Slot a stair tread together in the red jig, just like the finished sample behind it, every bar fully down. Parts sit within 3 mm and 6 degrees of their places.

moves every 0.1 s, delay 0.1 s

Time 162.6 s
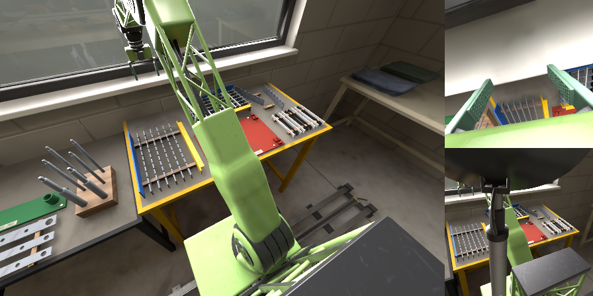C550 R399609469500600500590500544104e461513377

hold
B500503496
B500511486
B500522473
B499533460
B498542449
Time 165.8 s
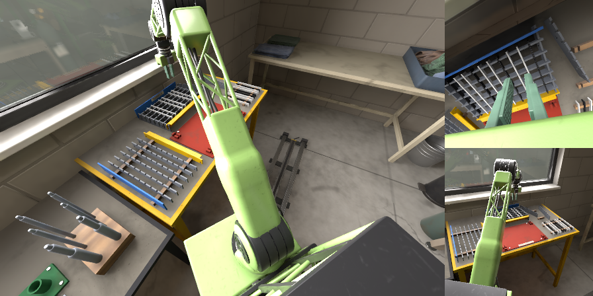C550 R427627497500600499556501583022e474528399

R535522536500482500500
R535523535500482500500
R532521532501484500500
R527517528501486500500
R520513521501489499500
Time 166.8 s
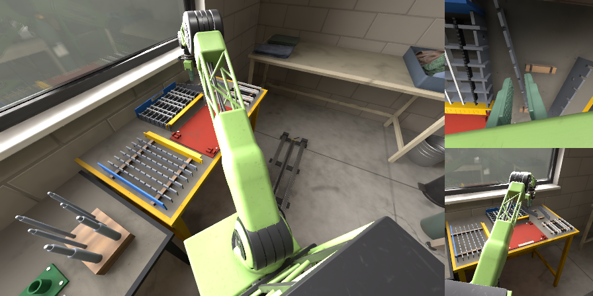C550 R451642521500600500517500599022e484545416

R499509499
R499517498
R499521498
R500520498
R500519499
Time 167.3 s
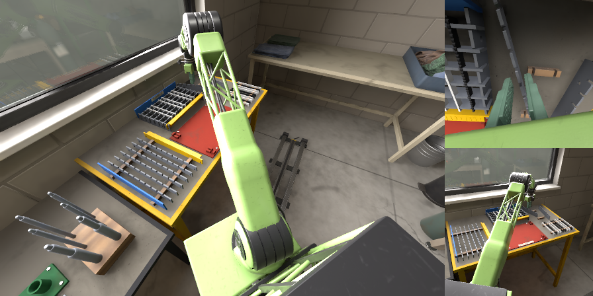C550 R451649520500600500517500599022e484547417

R500518499
R500515499
R500512500
hold
R500502500
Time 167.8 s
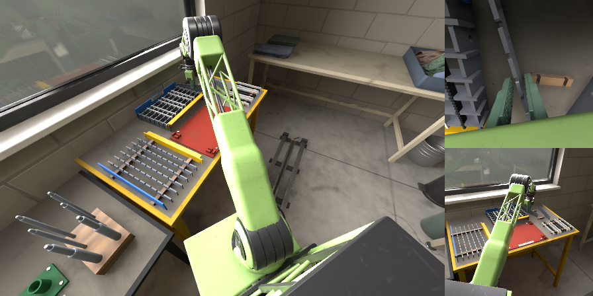C550 R451658520500600500517500599022e483550418

R500500500501500500478
hold
hold
hold
hold
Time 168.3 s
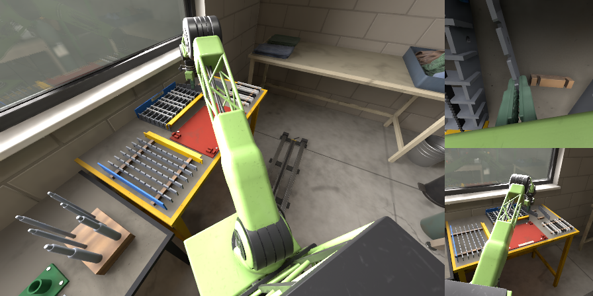C550 R451658520500600501517499599005e483549418

hold
hold
hold
R500488500
R500476499
R501461499
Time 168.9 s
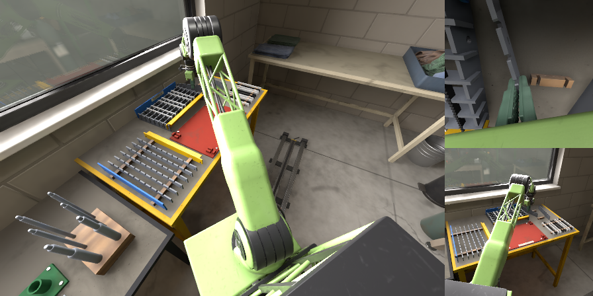C550 R451653520500600501517499599005e483547417

R504454497500501500500
R516463484500503500500
R529478470500505500500
R535491464499506500500
R536498463499507500500
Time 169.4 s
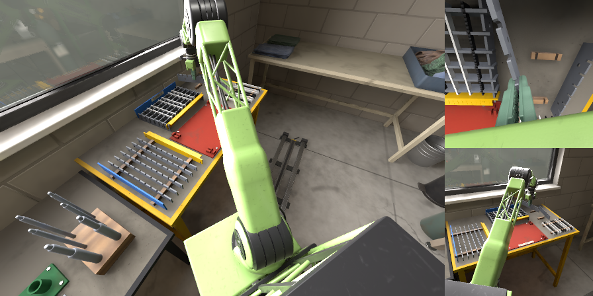C550 R460638511500600501523499597005e491529406

R537501462499507500500
R537501462500506500500
R536501463500506500500
R537502462499507500500
R537502462499507499500
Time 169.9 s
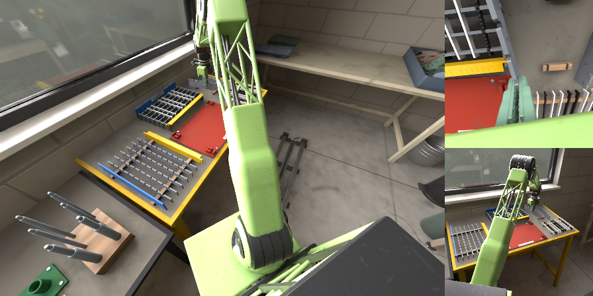C550 R480640489500600501535499594005e503512393

R537502463499506499500
R536502463499506500500
R536504463500507500500
R531509468500506500500
R525513475499504500500
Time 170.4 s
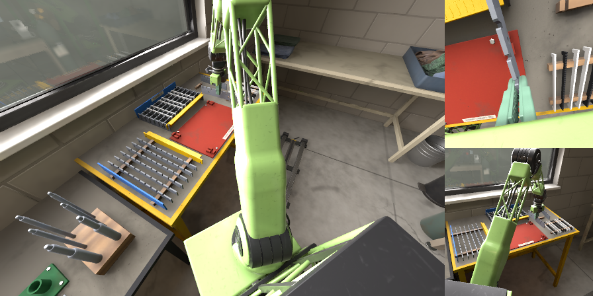C550 R501643467500600501548499588005e513501383

R516515485499502499500
R507512493500501499500
R502507497
hold
R500498500
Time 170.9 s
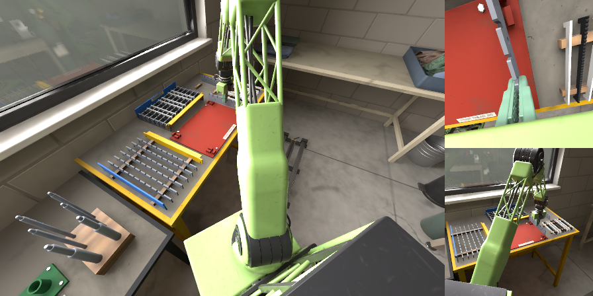C550 R506649462500600500550500587005e515502383

hold
hold
hold
R500504500
R500509501
R500512501
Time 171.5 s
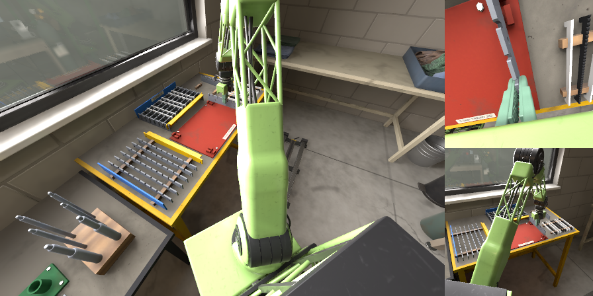C550 R505651463500600500550500587005e515503385

R501511500
R500509500
R500508500
R500503500
hold
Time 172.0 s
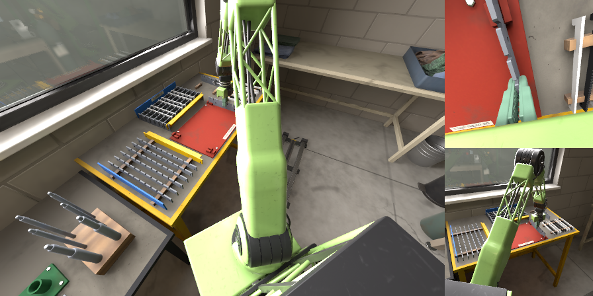C550 R506656463501600500550500587005e514505388

hold
R500501500501500501512
R500500500
R500499500500500501500
R500497500
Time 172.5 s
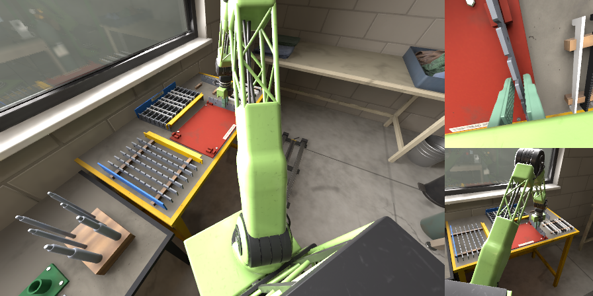C550 R506656463500600500550500587018e515505388

R500489500
R499479501
R498469506
R496464514500501500504
R493472528
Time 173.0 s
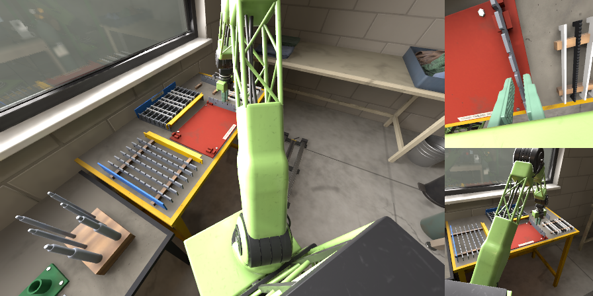C550 R504641468500600500550500586022e515501382

R489485541500502500500
R487495548
R487497549500502500500
R487499549
R486500549501502500500
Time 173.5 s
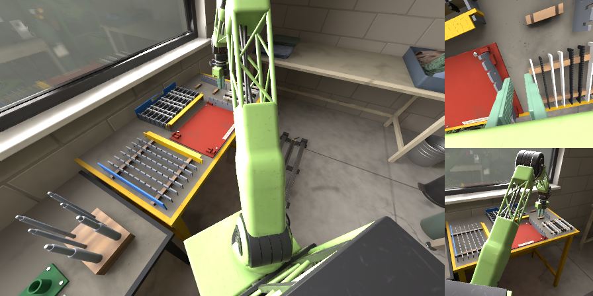C550 R499638491500600500553500585022e512512395

R486499549501503500500
R486498549
R487499549500502500500
R487499549501502500500
R487500549501502500500
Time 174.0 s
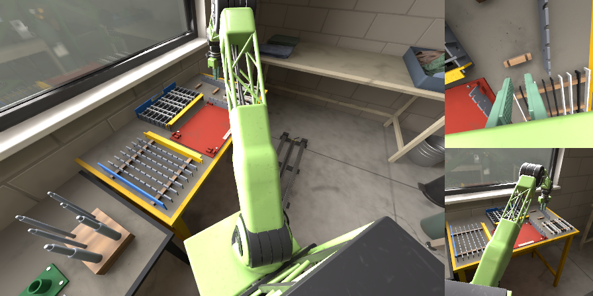C550 R491637518500600500557500582022e508532412

R488501547501502500500
R489505542501502500500
R491508535
R494510523
R497511512500501501500
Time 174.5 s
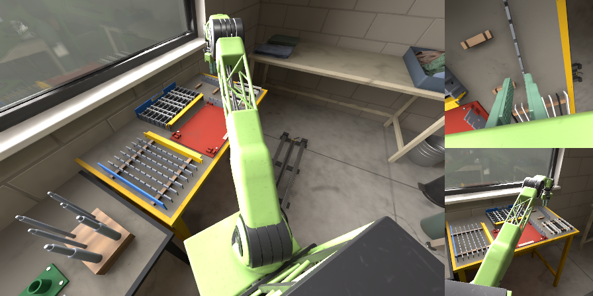C550 R486640539500600500559500581022e504555426

R499506504
hold
hold
hold
R500509501
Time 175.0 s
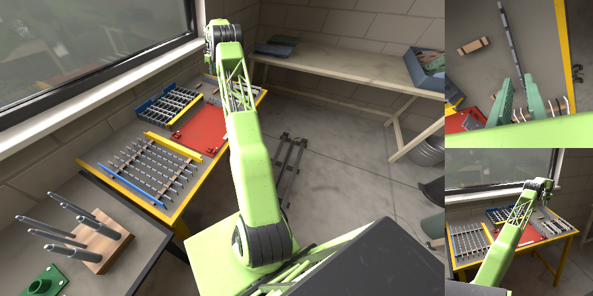C550 R486641540500600500559500580022e504557428

R500518500
R500524500
R500522500
R500521500
R500518500
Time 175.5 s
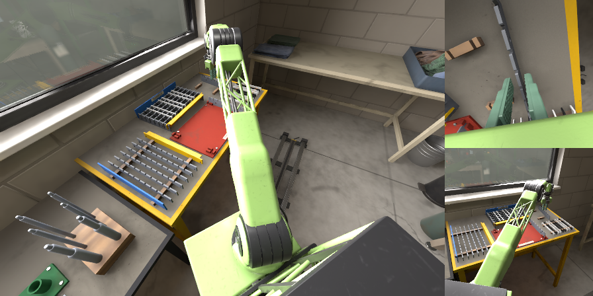C550 R486653540500600500559500580022e504561429

R500515500
R500513500
R500508500
hold
hold
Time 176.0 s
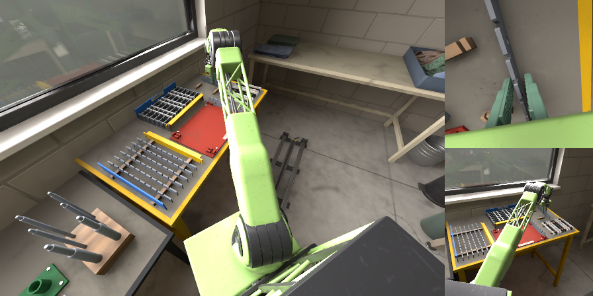C550 R486658540500600500559500580022e504562430

R500499500500500499478
hold
hold
hold
hold
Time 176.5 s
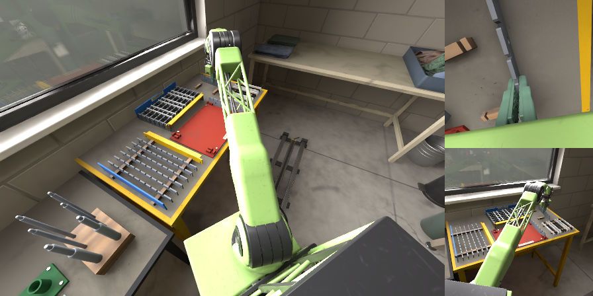C550 R486658540501600500559500580005e503562430

hold
hold
hold
R500489500
R500477500
R500461498
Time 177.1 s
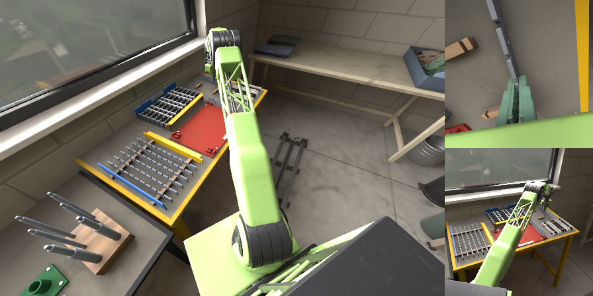C550 R486651540501600500559500580005e504561429

R499453494
R497461478501499501500
R495478460
R493490450500499500500
R492497448499499499500
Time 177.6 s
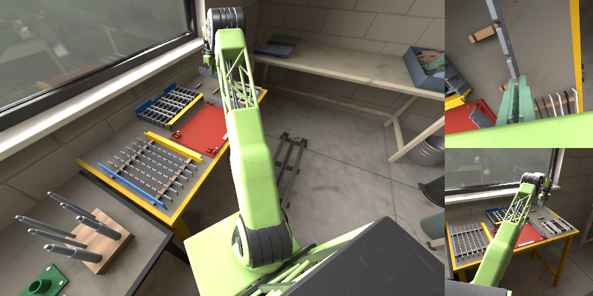C550 R484638525500600501558499581005e503538416

R492500447499499499500
R493500447499499500500
R493500447
R493500447499498500500
R493500447
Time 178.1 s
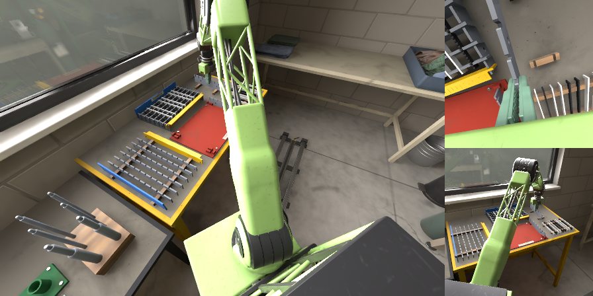C550 R479639492500600501556499583005e501517398

R493500448
R492501448499499500500
R492501447
R493500447500499500500
R493500448500498500500
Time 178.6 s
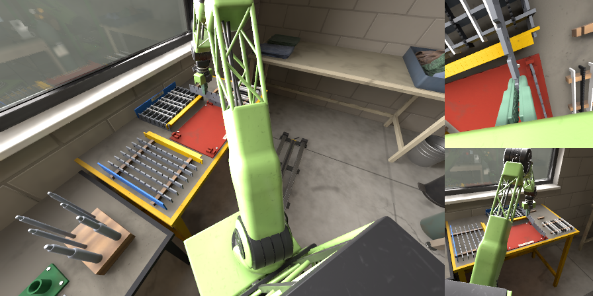C550 R475640465500600501555499584005e499502380

R493501448
R493501448499499500500
R492500447
R493500447499499500500
R493501448
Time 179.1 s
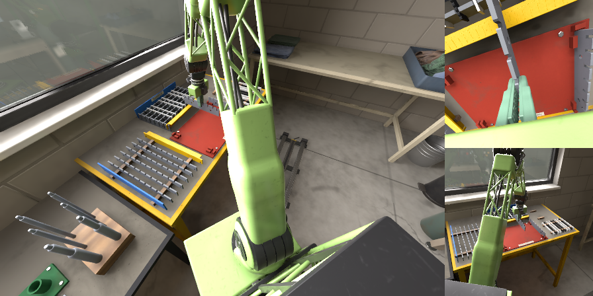C550 R470642436500600501553499585005e496491364

R493501448500499500500
R492501447500498500500
R493501447
R493502448499499500500
R493502449499499500500
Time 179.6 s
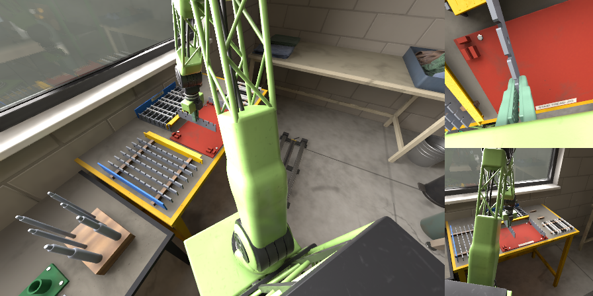C550 R466643407500600501551499586005e494484348

R493505454499499500500
R494507461
R496510474
R499511486
R499507495
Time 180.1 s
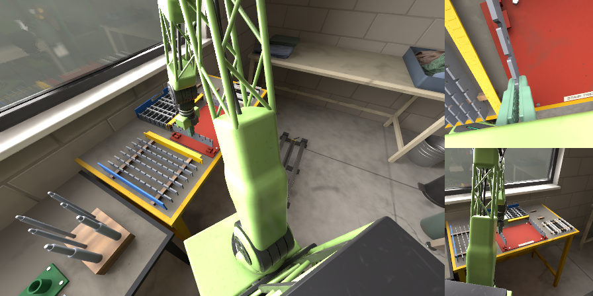C550 R463648389500600500550500586005e490482343

R500501498
hold
hold
hold
hold
R499504501500499500500
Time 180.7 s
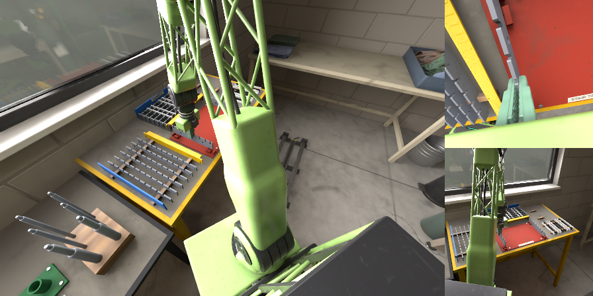C550 R463649388500600500550500587005e489482343

R499509500
R499511500
R500510500
R500510500
R500508501
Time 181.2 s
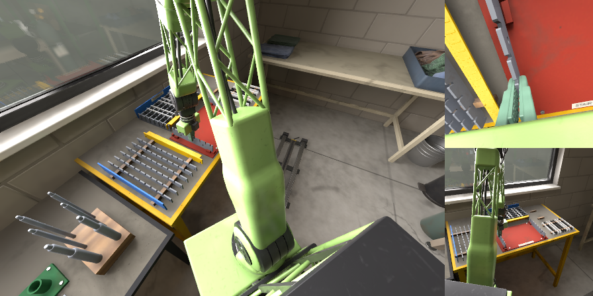C550 R463655388500600500550500587005e487485348

R499506501
hold
hold
R500501500501500500512
hold
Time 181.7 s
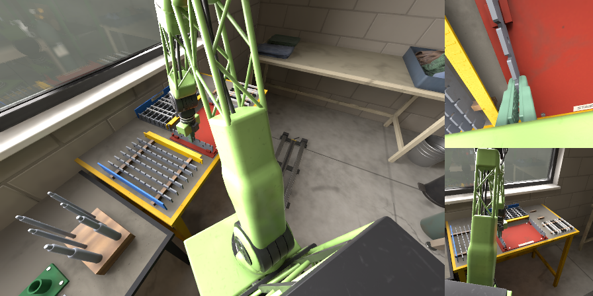C550 R463656388501600501550499587008e485486349

R500500500
R500497500
R500489500
R499481499500500501518
R491473496
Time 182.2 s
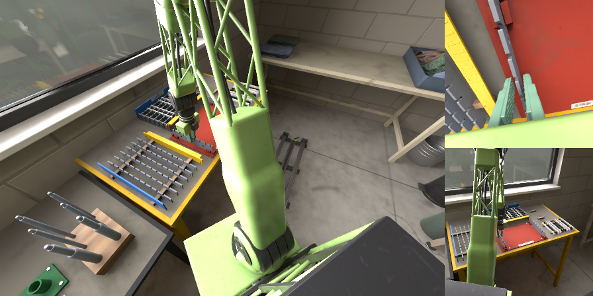C550 R462651388500600501550499587025e488483345

R480470494
R468475491
R461484489
R462492489
R469497490
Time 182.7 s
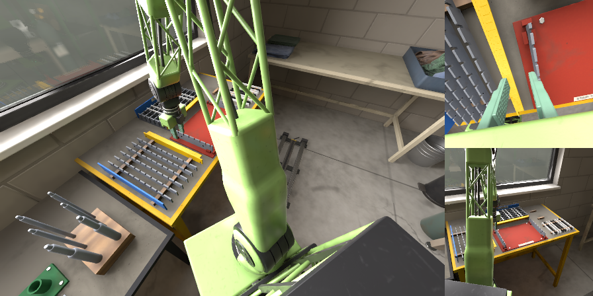C550 R444640383500600501550499587036e484480333

R478502493499500500500
R487505496
R494503499
hold
hold
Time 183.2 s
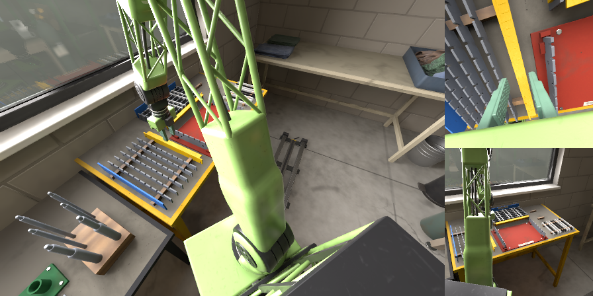C550 R439641381500600500550500587036e480481333

hold
R501509500
R501519501
R500525501
R500525500
R501522500
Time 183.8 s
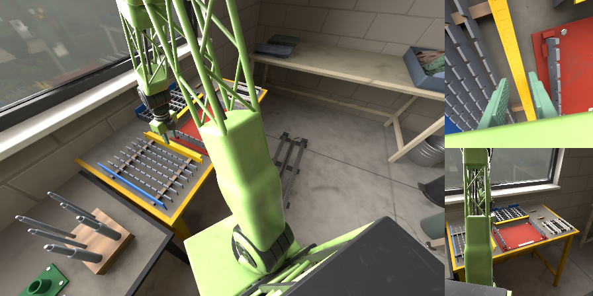C550 R439649382500600500550500587036e474486340

R501519501
R500515500
R499513500
R500507500
hold
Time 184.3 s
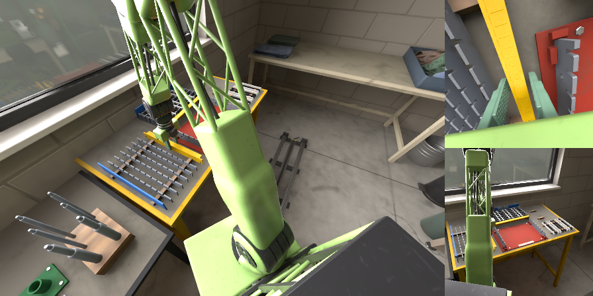C550 R439658382500600500550500587036e470490346

hold
R500500499500500500464
hold
R500500500
hold
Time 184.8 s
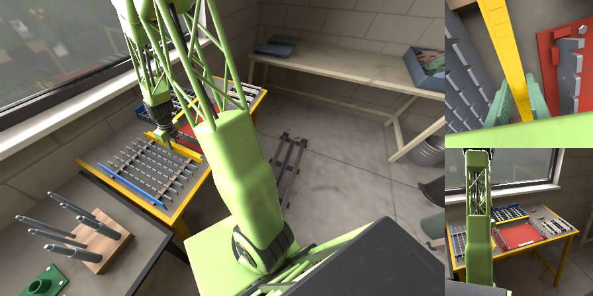C550 R439659382500600500550500587024e470490346

hold
hold
hold
hold
R501489501
R501476501
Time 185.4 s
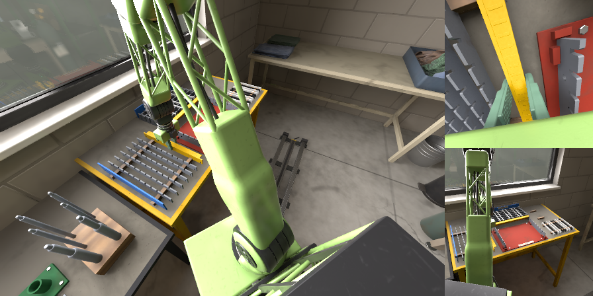C550 R439658381500600500550500587024e471489344

R503461502501501500500
R506455504501504500500
R515464507500510500500
R524480510500515500500
R527492513500517500500
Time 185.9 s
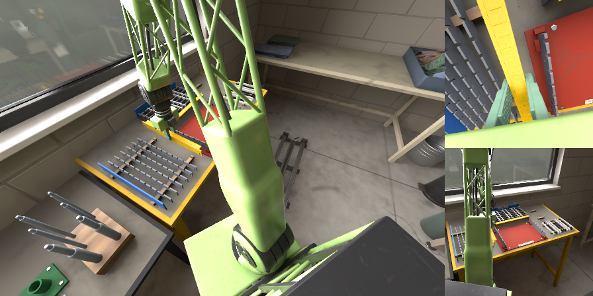C550 R446640384500600500562500578024e484480334

R528496512500518500500
R528498512500518500500
R528498511500517500500
R528498512500517500500
R528499512500517500500
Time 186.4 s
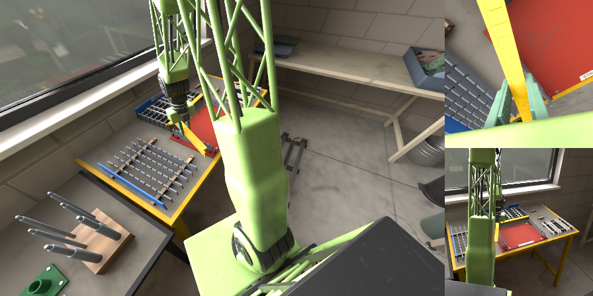C550 R460639390500600500583500555024e493479337

R528498512500517500500
R528498512501518500500
R528498511500518500500
R528498511500517500500
R528498512500517499500
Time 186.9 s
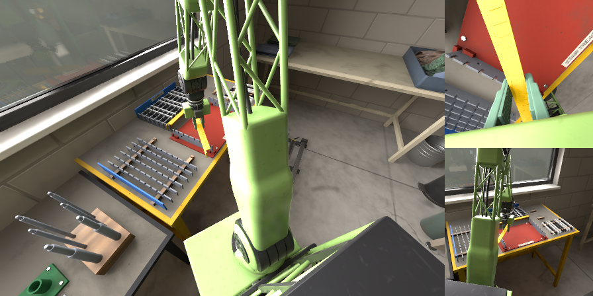C550 R477640397500600500598500520024e502479340

R528498512500517499500
R528498512500517500500
R528498511500517500500
R528498511500518500500
R528498512501518500500
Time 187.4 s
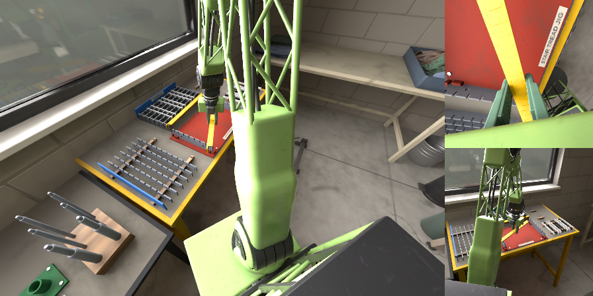C550 R493640404500600500599500484024e510479344

R528498512501517500500
R527499512500516500500
R524500511500515500500
R521502509500513500500
R515504506500509500500
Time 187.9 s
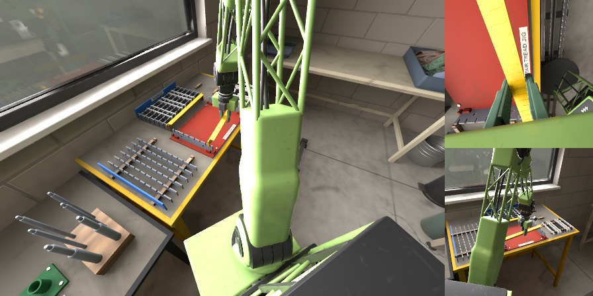C550 R508640410500600500589500455024e517480348

R509506504500505500500
R503503501500502499500
hold
hold
hold
